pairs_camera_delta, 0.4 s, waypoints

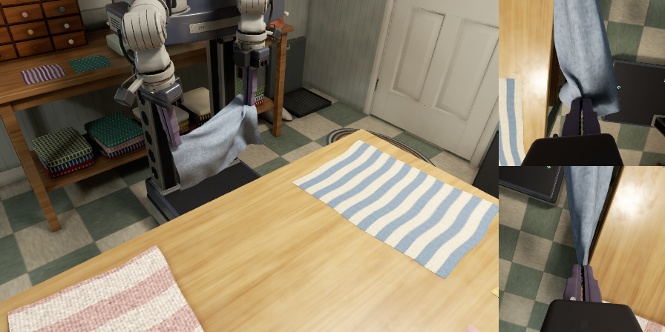R -160 -57 805, 8 73 68, 77 38 -51, 2. L -1 -168 959, -3 82 57, -77 -39 51, 2. Camera 1417, 1 -80 -60

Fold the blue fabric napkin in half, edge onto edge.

R: position x=+0 y=+1 z=-1 rotation rx=-0.1 ry=+0.0 rz=+0.0 grip=-2 | L: position x=-2 y=-8 z=-9 rotation rx=+15.6 ry=+8.1 rz=-10.1 grip=+3
